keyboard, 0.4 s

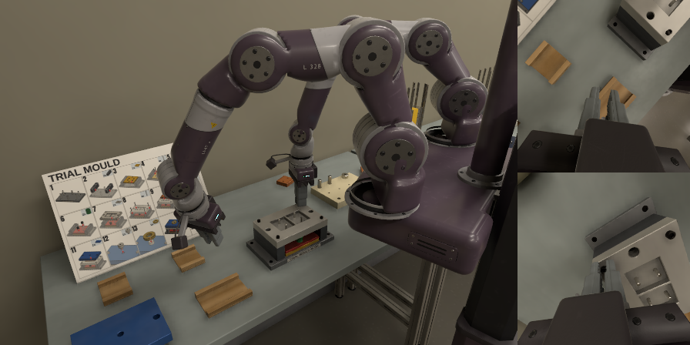R 103 548 904, 0 100 -1, 21 -1 -98, 9. L -131 495 664, 18 91 37, 90 0 -44, 14. Base. Camera 644, -2 44 90, 100 5 0

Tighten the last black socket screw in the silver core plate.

R> e6 z5
